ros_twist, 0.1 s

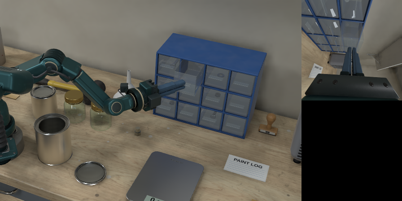R 540 -145 1091, 98 18 0, 0 0 100, 2. Camera 2 -1109 1782, 34 75 -57, 92 -39 4

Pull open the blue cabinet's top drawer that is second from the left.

twist: {linear: {x: -0.059, y: -0.058, z: 0.000}, angular: {x: 0.00, y: 0.00, z: 0.00}}
gripper: {position: 0.000}
